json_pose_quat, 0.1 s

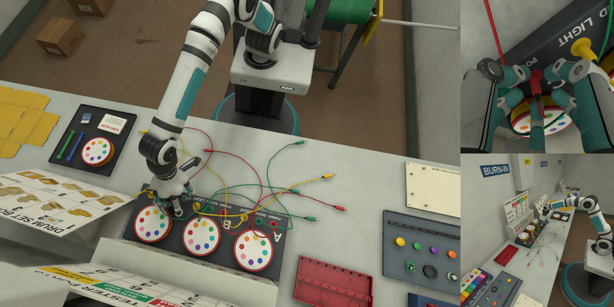R 701 -137 68, 29 0 -96, 96 0 29, 36, tips 0 -26 147, 25 -8 146, 15 21 147, -15 21 147, -25 -8 147. Base. Camera 808 116 819, -37 -15 -92, -24 97 -6
{"arm": {"position": [0.701, -0.137, 0.068], "rotation": [0.104, 0.700, 0.699, 0.105], "gripper": 0.036, "thumb": [0.000, -0.026, 0.147], "index": [0.025, -0.008, 0.146], "middle": [0.015, 0.021, 0.147], "ring": [-0.015, 0.021, 0.147], "little": [-0.025, -0.008, 0.147]}, "base": [0.000, 0.000, 0.000]}

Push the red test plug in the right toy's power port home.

{"arm": {"gripper": 0.037, "thumb": [0.000, -0.025, 0.147], "index": [0.024, -0.008, 0.146], "middle": [0.015, 0.020, 0.147], "ring": [-0.016, 0.022, 0.147], "little": [-0.024, -0.008, 0.147]}}
